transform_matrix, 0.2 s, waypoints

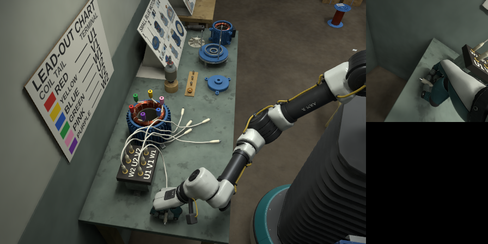R 461 -582 -4, 16 1 -99, 32 -95 4, 2, tips 17 33 106, 19 54 108, 7 45 63, -10 43 56, -22 42 51. Base. Camera 749 -373 911, -58 -28 -77, -44 90 0
matrix: 0.936 0.315 0.157 0.461 0.317 -0.948 0.014 -0.582 0.153 0.036 -0.988 -0.004; gripper: 0.002; thumb: 0.017 0.033 0.106; index: 0.019 0.054 0.108; middle: 0.007 0.045 0.063; ring: -0.010 0.043 0.056; little: -0.022 0.042 0.051
base: 0.000 0.000 0.000

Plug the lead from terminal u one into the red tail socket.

matrix: 0.918 0.329 0.221 0.460 0.329 -0.944 0.041 -0.571 0.222 0.035 -0.974 -0.005; gripper: 0.000; thumb: 0.017 0.034 0.105; index: 0.020 0.048 0.105; little: -0.021 0.041 0.051
